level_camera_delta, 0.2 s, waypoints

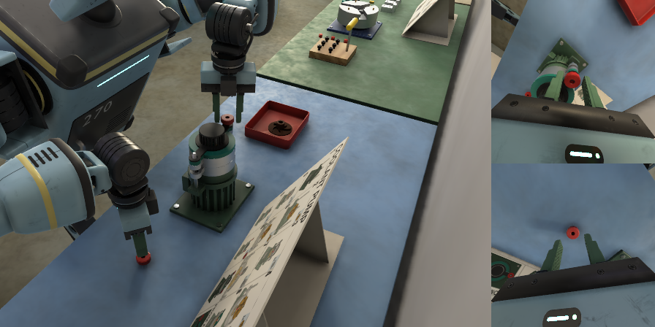R -190 641 516, 0 100 0, -37 0 93, 42. L -24 507 761, -1 100 0, 100 1 4, 36. Base. Camera 707, 2 65 76, 100 -3 0

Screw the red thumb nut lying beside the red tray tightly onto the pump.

R500500500 L500500500500444500500 B500500500
